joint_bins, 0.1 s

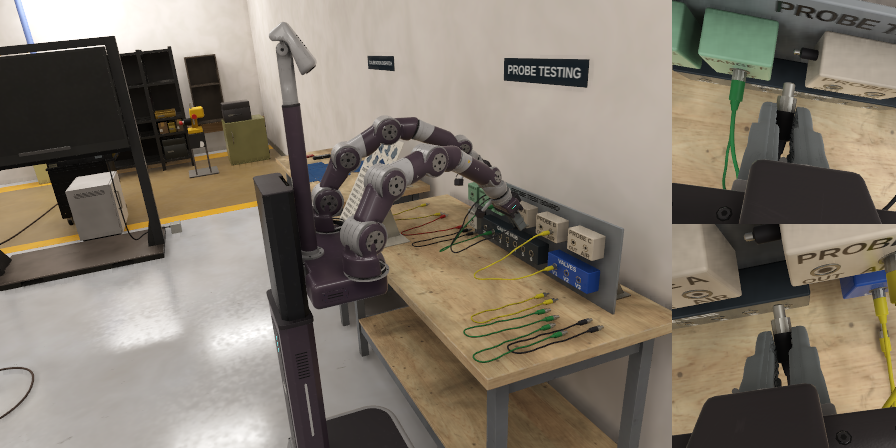R joints -16 33 35 54 -17 28 28, 661 -52 207, 54 1 -84, 1 -100 0, 13. L joints -9 30 21 65 -9 32 15, 662 116 281, 55 0 -84, 0 -100 0, 13. Torso joints 741. Base. Camera -320 -1397 867, 23 91 -35, 95 -28 -10

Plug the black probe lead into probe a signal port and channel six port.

128 131 130 127 125 124 132 0 128 128 128 128 128 128 128 1 128 128 128 128
